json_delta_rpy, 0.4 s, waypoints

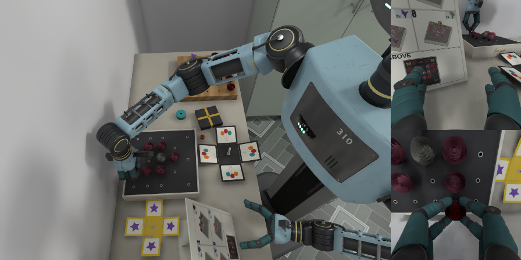R 565 -247 856, 0 0 -100, 35 94 0, 11, tips 19 -14 130, 19 13 130, -19 13 129, -19 -13 130. L 275 64 815, 80 -54 -26, -56 -83 0, 112, tips 19 66 131, 19 -66 131, -19 -66 131, -19 66 131. Base. Camera 483 142 1642, -20 -49 -85, -92 39 -1

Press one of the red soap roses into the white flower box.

{"right": {"position": {"x": 0.2, "y": -1.1, "z": -12.5}, "rotation": {"roll": 0.1, "pitch": 0.0, "yaw": 0.4}, "grip": 0.00, "thumb": {"thumb_x": -0.7, "thumb_y": 2.9, "thumb_z": -1.0}, "index": {"index_x": 1.0, "index_y": -4.4, "index_z": -1.2}, "middle": {"middle_x": 1.0, "middle_y": -6.9, "middle_z": -1.8}, "ring": {"ring_x": 1.0, "ring_y": 6.8, "ring_z": -2.7}}, "left": {"position": {"x": -0.1, "y": -0.6, "z": 0.1}, "thumb": {"thumb_x": 0.0, "thumb_y": 0.1, "thumb_z": 0.0}, "index": {"index_x": 0.0, "index_y": -0.1, "index_z": 0.0}, "middle": {"middle_x": 0.0, "middle_y": -0.1, "middle_z": -0.1}}, "base": {"forward": 0.4, "left": 0.0, "turn_left": 0.0}}
